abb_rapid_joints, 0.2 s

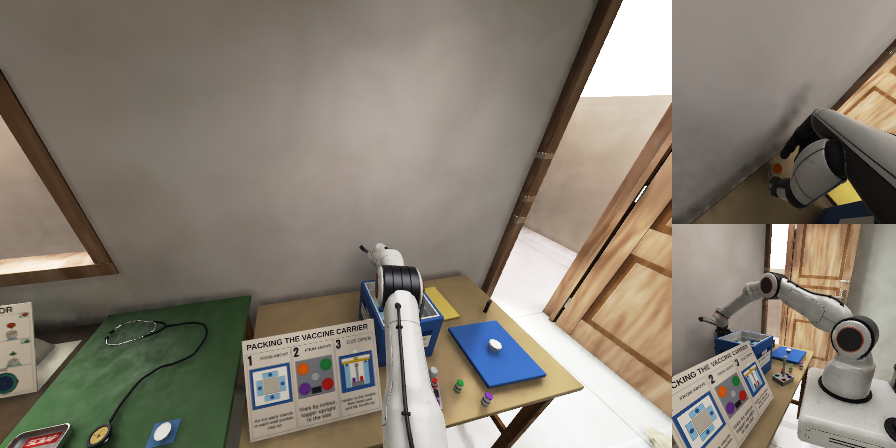R joints 23 63 58 -49 38 69, 818 -378 90, 16 7 -98, 34 -94 -1, 20, tips 21 37 177, 21 96 178, 9 62 105, -14 57 93, -31 55 85. Torso joints 525. Base. Camera 30 128 900, 84 -26 -47, -30 -96 0
MoveAbsJ [23.1,62.8,57.8,-48.6,37.9,68.8], vmax, fine, tool0;
g_MoveTo 20.5;
Set_thumb [21.3,37.1,176.5];
Set_index [21.3,96.2,177.7];
Set_middle [9.3,61.6,105.2];
Set_ring [-13.7,57.2,93.5];
Set_little [-30.6,55.4,84.6];
Set_torso [524.6];
Set_base [0.0,0.0,0.0];

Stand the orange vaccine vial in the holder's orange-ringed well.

MoveAbsJ [23.1,63.8,57.7,-49.5,37.0,70.2], vmax, fine, tool0;
g_MoveTo 20.7;
Set_thumb [21.4,37.2,176.6];
Set_index [21.5,94.6,178.0];
Set_middle [9.2,61.8,105.5];
Set_ring [-13.8,57.2,93.4];
Set_little [-29.6,55.7,84.0];
Set_base [-0.2,-0.2,0.0];
